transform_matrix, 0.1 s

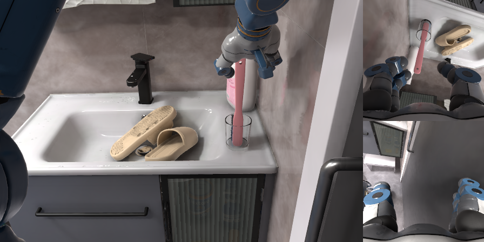R 359 -36 1164, 39 72 -58, 91 -20 37, 115, tips 0 -72 116, 15 70 117, -15 70 117. L 351 623 1124, 1 59 -81, -96 -23 -18, 49, tips 0 36 116, 15 -36 117, -15 -35 117. Camera 252 -13 1360, -5 86 -50, 100 4 -4
right matrix: -0.146 0.909 0.390 0.359 0.670 -0.199 0.716 -0.036 0.728 0.365 -0.580 1.164; gripper: 0.115; thumb: 0.000 -0.072 0.116; index: 0.015 0.070 0.117; middle: -0.015 0.070 0.117
left matrix: 0.286 -0.958 0.009 0.351 -0.774 -0.225 0.592 0.623 -0.565 -0.176 -0.806 1.124; gripper: 0.049; thumb: 0.000 0.036 0.116; index: 0.015 -0.036 0.117; middle: -0.015 -0.035 0.117

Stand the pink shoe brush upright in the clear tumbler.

done
